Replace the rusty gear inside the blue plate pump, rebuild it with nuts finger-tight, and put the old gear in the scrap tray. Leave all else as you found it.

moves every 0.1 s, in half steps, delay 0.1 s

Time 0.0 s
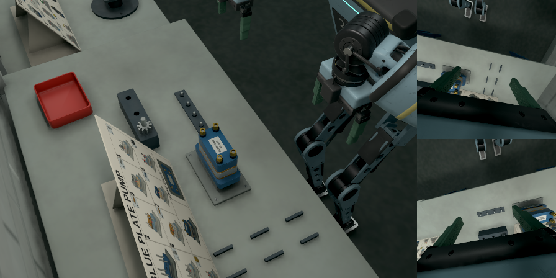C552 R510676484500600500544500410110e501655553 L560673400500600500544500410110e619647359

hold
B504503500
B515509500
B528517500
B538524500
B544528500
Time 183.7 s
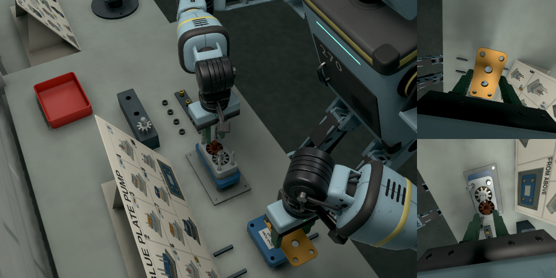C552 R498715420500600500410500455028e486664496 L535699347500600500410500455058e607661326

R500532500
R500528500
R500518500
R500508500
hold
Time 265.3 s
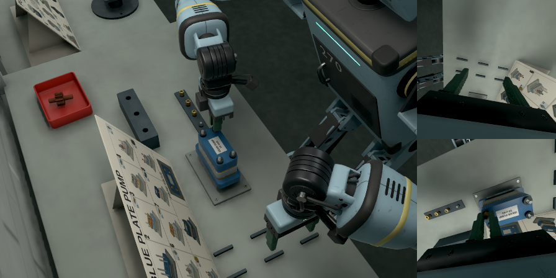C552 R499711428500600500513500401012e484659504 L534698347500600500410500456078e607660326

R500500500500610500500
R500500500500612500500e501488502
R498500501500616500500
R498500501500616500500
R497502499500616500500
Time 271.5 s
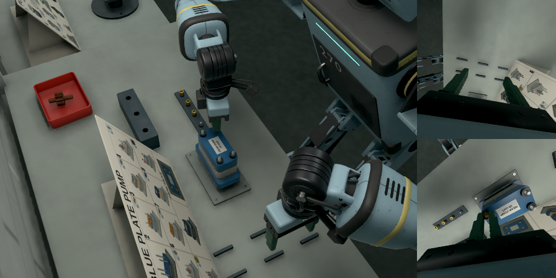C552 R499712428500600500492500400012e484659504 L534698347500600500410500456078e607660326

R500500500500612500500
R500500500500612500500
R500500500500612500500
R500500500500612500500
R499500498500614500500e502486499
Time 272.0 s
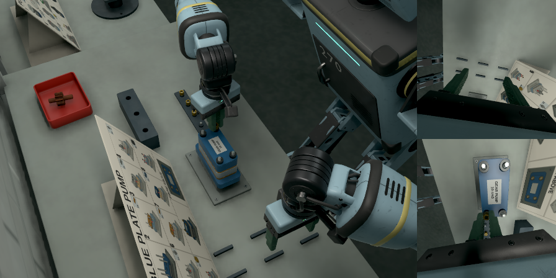C552 R499712428500600500409500459012e484657504 L534698347500600500410500456078e607660326

R499500498500616500500
R497500499500616500500
R497500499500614500500
R497500499500614500500
R497500499501618502500e503486497
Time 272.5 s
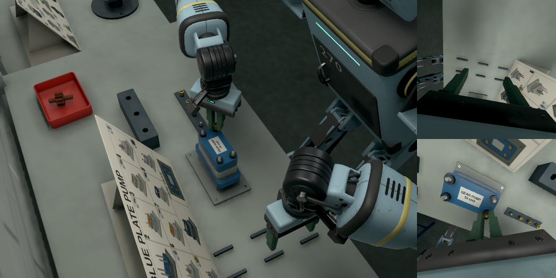C552 R499712428500600500421500562012e485655504 L534698347500600500410500456078e607660326

R497500499501618502500
R497500499500620500500
R497500499500620500500
R497500499500618500500e504482498
R496500500500612500500
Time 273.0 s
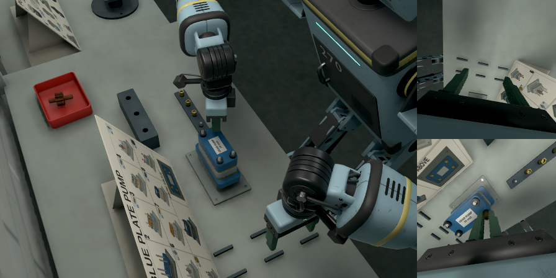C552 R499712428500600500522500597012e485651504 L534698347500600500410500456078e607660326

R496500500501596502500
R496500500501572502514
R496500500500536500513
R498500501500510500500
hold
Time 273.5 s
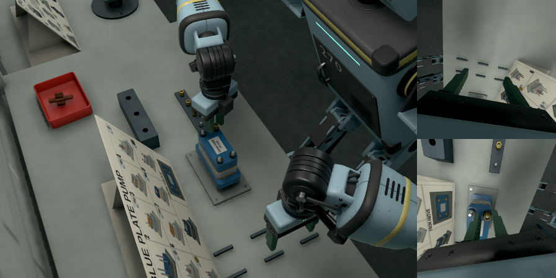C552 R499712428500600500569500573025e486649504 L534698347500600500410500456078e607660326

hold
hold
hold
R500500500500454500500
R500500500500406500500
R500500500500390500500
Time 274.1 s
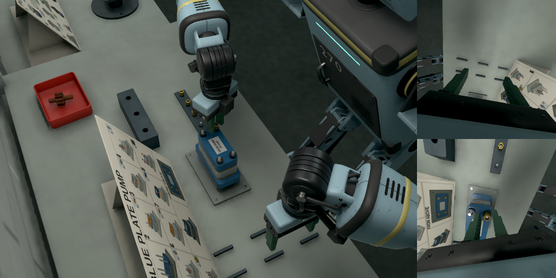C552 R499712428500600500549500587025e485651504 L534698347500600500410500456078e607660326

R500500500500388500500
R500500500500388500500e499506498
R500500500500388500500
R500500500500388500500
R500500500500388500500
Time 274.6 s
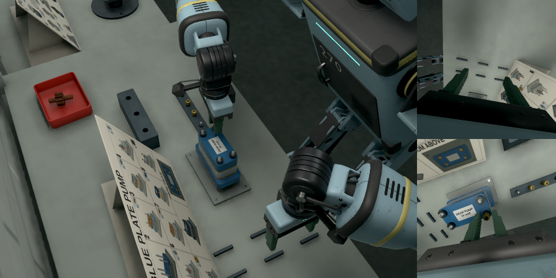C552 R499712428500600500448500586025e485654504 L534698347500600500410500456078e607660326

R500500500500388500500
R500500500500388500500
R502500499500388500500e499504503
R500500500500388500500
R500500500500386500500
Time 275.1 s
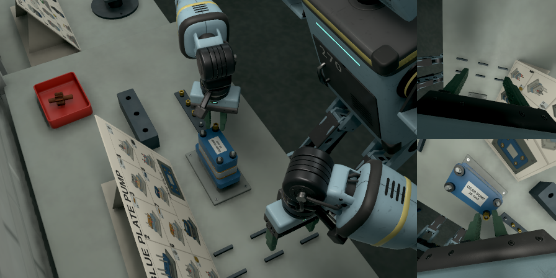C552 R499712428500600500400500497025e485656504 L534698347500600500410500456078e607660326

R500500500500388500500
R500500500500390500500
R500500500500390500500
R500500500500388500500e500502500
R500500500500388500500
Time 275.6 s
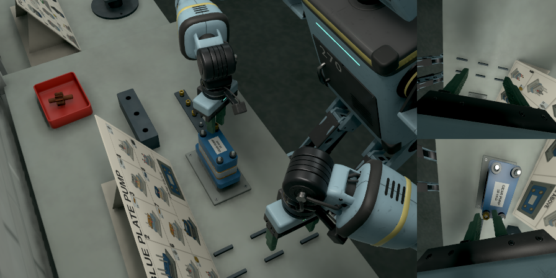C552 R499712428500600500454500411025e484658504 L534698347500600500410500456078e607660326

R500500500500388500500
R500502500500388500500
R500500500500388500500
R500500500500388500500
R500500500500388500500e500496500
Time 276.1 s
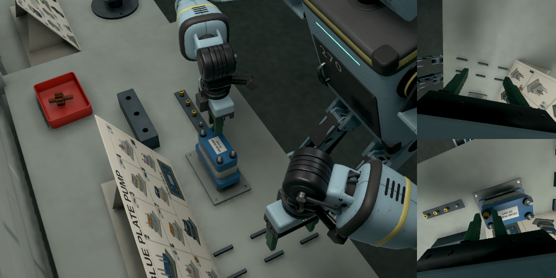C552 R499712428500600500556500417025e484661504 L534698347500600500410500456078e607660326

R500500500500392500500
R500498500500402500500
R500498500500418500475
R499500498500454500500
hold
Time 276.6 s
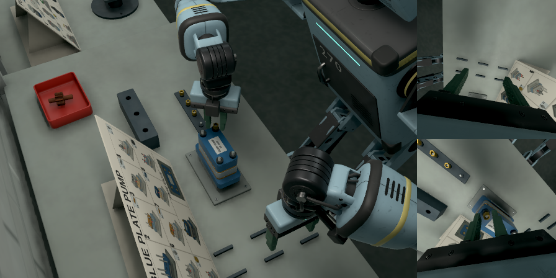C552 R499711428501600500599499490015e484661504 L534698347500600500410500456078e607660326

R498500501501498502500
hold
hold
R498502501500548500500
R498502501500594500500
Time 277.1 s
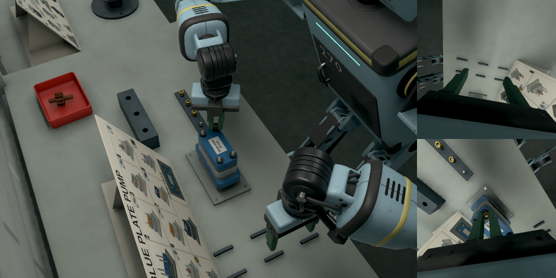C552 R499711428500600500599500488012e484661504 L534698347500600500410500456078e607660326

R498502501500608500500
R498502501500612500500
R500502500500610500500e501490497
R500500500500612500500
R500500500500610500500
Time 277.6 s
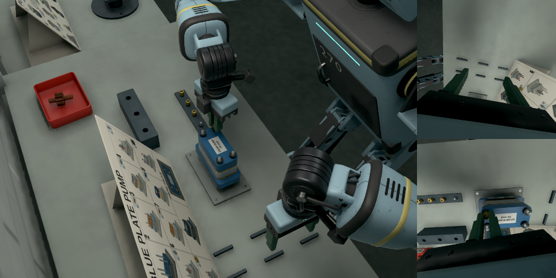C552 R499711428500600500541500409012e484659504 L534698347500600500410500456078e607660326

R498500501500610500500
R500500500500610500500
R499500498500612500500e501490502
R499500498500610500500
R499500498500612500500
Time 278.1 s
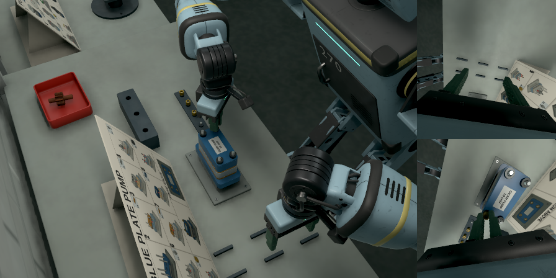C552 R499711428500600500441500419012e484658504 L534698347500600500410500456078e607660326

R499500498500612500500
R499500498500610500500
R499500498500610500500e502486499
R497500499500610500500
R497500499500610500500
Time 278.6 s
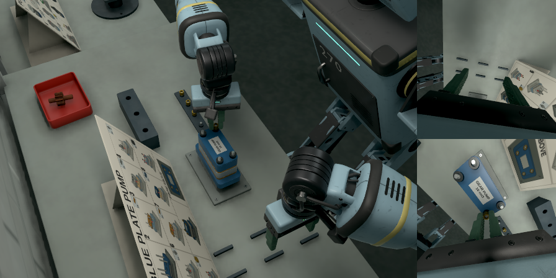C552 R499712428500600500401500511012e485655504 L534698347500600500410500456078e607660326

R497500499501610502500
R497500499501610502500
R497500499500610500500
R497500499500610500500e503484501
R497500499501610502500
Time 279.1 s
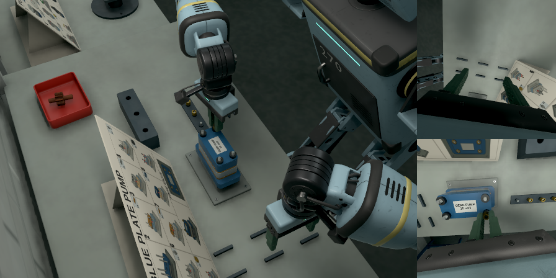C552 R499712428501600500460500592012e485653504 L534698347500600500410500456078e607660326

R497500499501598502500
R497500499500584500500
R497500499500568500500
R497502499500556500500
R497502499501546502500
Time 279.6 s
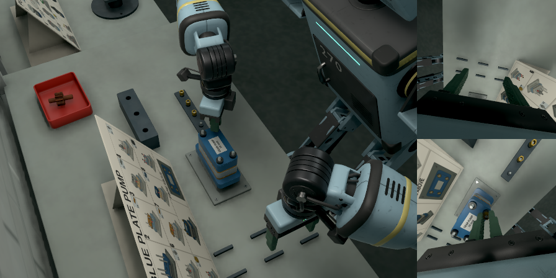C552 R499712428501600500537500593013e485651504 L534698347500600500410500456078e607660326

R500502500501536502500
R500502500500520500500
hold
hold
R499502498500500500514
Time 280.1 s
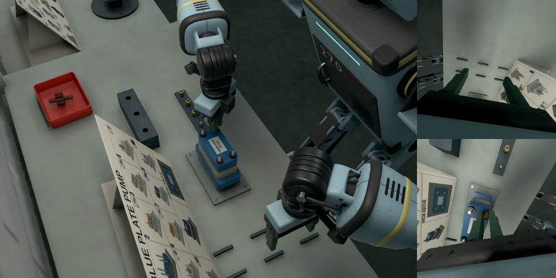C552 R499712428500600500556500583014e485650504 L534698347500600500410500456078e607660326

R499502498500500500510
hold
R500500500
R500496500
R500484500
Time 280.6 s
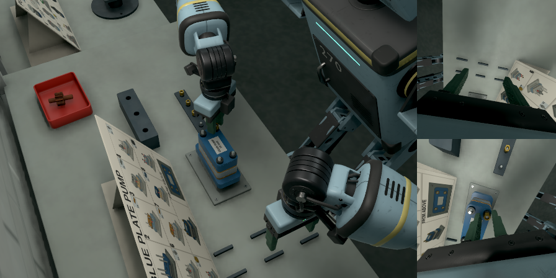C552 R499712428500600500556500583024e485650504 L534698347500600500410500456078e607660326

R499470503500496500500
R494464516500478500500
R487468536500456500503
R474494563500428500500e488504566
R466526584500408500500e486520586
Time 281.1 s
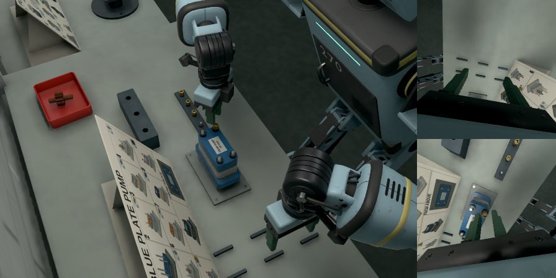C552 R497705434500600500534500594027e484648512 L534698347500600500410500456078e607660326

R462546590500400500495
R463554587500398500500
R469566580500400500500
R471576575500400500500
R476580562502398499500e506538556
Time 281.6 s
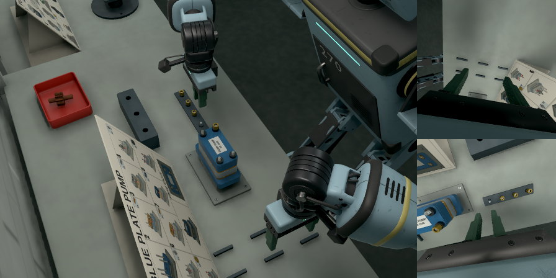C552 R487719457500600500444500583022e483660536 L534698347500600500410500456078e607660326

R480580545500396500500e506532541
R486566528500396500500e504528524
R492548512500400500500e500520506
R496528502501420502500
R499516498501444502500
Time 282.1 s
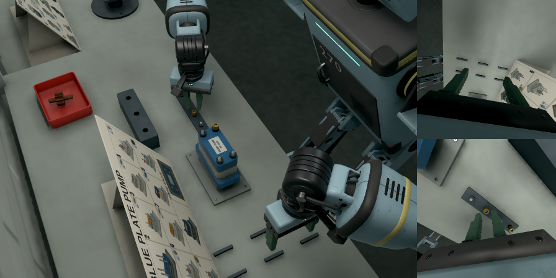C552 R483737466500600500400500503022e484667541 L534698347500600500410500456078e607660326

R502506499500470500500
R500504500
hold
hold
R502504499
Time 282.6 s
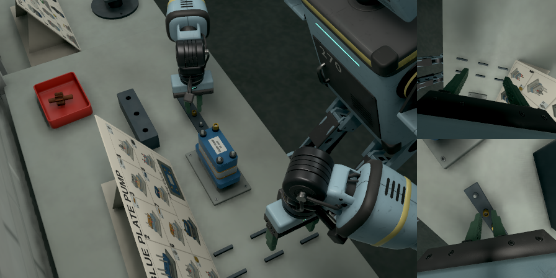C552 R483738466500600500401500483022e484667541 L534698347500600500410500456078e607660326

R502508499
R502512499
R500512500
R500510500
R499508498
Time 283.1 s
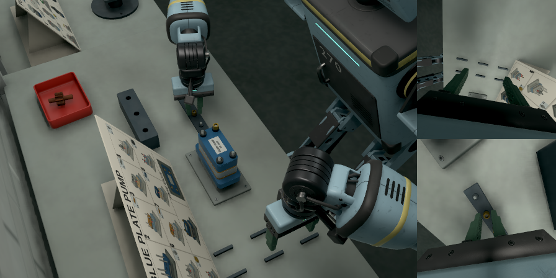C552 R483741466500600500401500484022e484669541 L534698347500600500410500456078e607660326

hold
hold
R500500500500500500478
hold
hold
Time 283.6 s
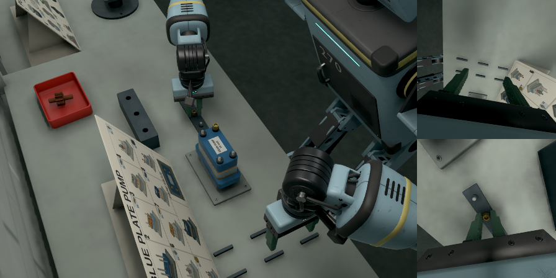C552 R483742465500600500401500484013e484669540 L534698347500600500410500456078e607660326

hold
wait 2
R501488502
R501474502500498500500
R500456500500486500500
R498438496500470500500
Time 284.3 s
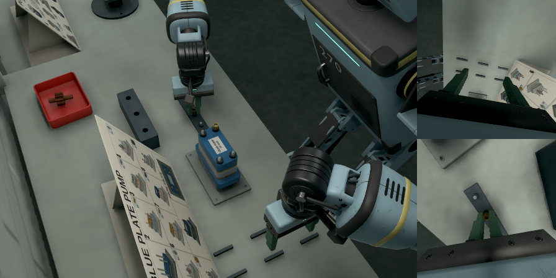C552 R483738466500600500402500482012e484666541 L534698347500600500410500456078e607660326

R502416484500444500500e500454489
R507400469500420500500
R515406444500406500500
R522422419502402499500
R527440400502400499500
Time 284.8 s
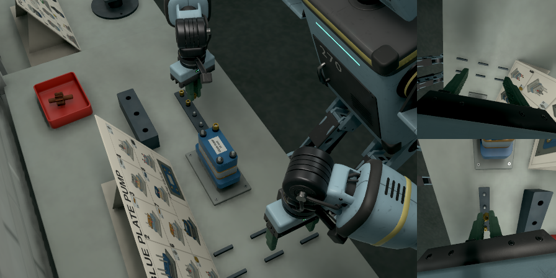C552 R485714456500600500435500424012e483655531 L534698347500600500410500456078e607660326

R529454388500400500500e502476386
R531466383500400500500
R535472381498398501500
R536482383498398501500
R535488388498400501500
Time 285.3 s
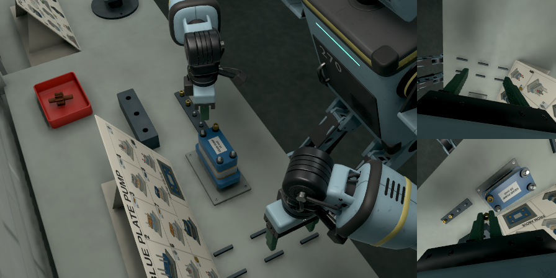C552 R494703425500600500524500403012e487652498 L534698347500600500410500456078e607660326

R531500398500402500500
R528512412498400501500
R516524445498402501500
R504530479498408501500
R498524496498428501500
